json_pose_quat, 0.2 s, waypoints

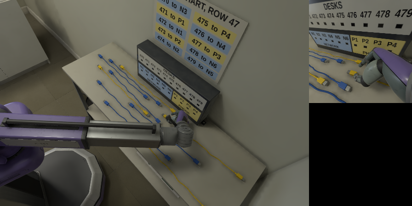R 741 -202 43, -18 62 -76, 96 28 0, 9, tips 15 28 122, 15 67 123, 7 36 87, -9 32 78, -19 32 71. Base. Camera 379 -552 873, 33 46 -82, 85 -52 5
{"arm": {"position": [0.741, -0.202, 0.043], "rotation": [0.274, -0.562, -0.753, -0.206], "gripper": 0.009, "thumb": [0.015, 0.028, 0.122], "index": [0.015, 0.067, 0.123], "middle": [0.007, 0.036, 0.087], "ring": [-0.009, 0.032, 0.078], "little": [-0.019, 0.032, 0.071]}, "base": [0.000, 0.000, 0.000]}

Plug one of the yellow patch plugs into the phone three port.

{"arm": {"position": [0.735, -0.187, 0.025], "rotation": [0.274, -0.564, -0.751, -0.206], "gripper": 0.005, "thumb": [0.015, 0.032, 0.122], "index": [0.015, 0.064, 0.122], "middle": [0.007, 0.036, 0.086], "little": [-0.018, 0.032, 0.071]}}
